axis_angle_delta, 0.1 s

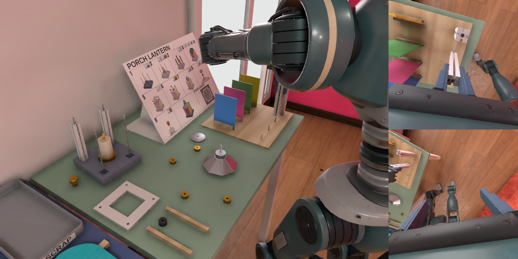R 357 -215 383, 0 0 -100, 0 -100 0, 110. L 458 44 139, 0 0 -100, -66 -75 0, 20. Base. Camera -458 493 614, 82 -12 -55, -15 -99 0

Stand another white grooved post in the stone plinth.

right position: 0.0 0.0 0.0
left position: -0.2 0.3 2.1; rotation: -0.43 -0.58 0.69 0.1; gripper: 0.9
base: 0.0 0.0 0.0
